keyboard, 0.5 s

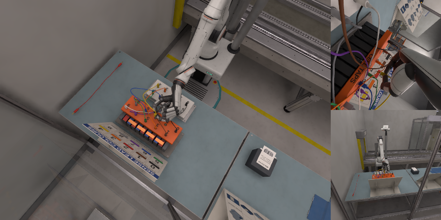R -8 918 310, -88 20 -44, 47 11 -88, 0, tips 23 51 155, 26 77 158, 9 63 92, -14 60 82, -31 58 74. Base. Camera 1113, 5 94 35, 100 -5 0

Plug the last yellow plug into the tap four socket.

> f1 l1 middle 0 0 2 ring 0 -1 1
